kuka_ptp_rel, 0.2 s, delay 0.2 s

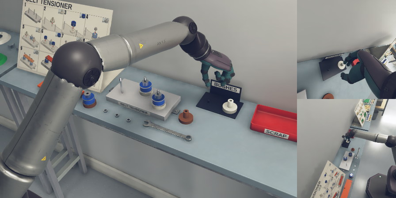R joints 22 44 12 58 -36 51 48, 710 -231 996, -1 0 -100, 67 -74 -1, 30, tips 15 25 124, 24 69 125, 6 70 125, -10 40 66, -21 39 60. Torso joints 606. Base. Camera -100 -523 1641, 64 43 -64, 52 -85 -6

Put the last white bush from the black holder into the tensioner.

PTP_REL {A1 -0.12, A2 0.98, A3 -0.81, A4 0.95, A5 -0.21, A6 -1.92, A7 1.28}
GRIP(29.8)
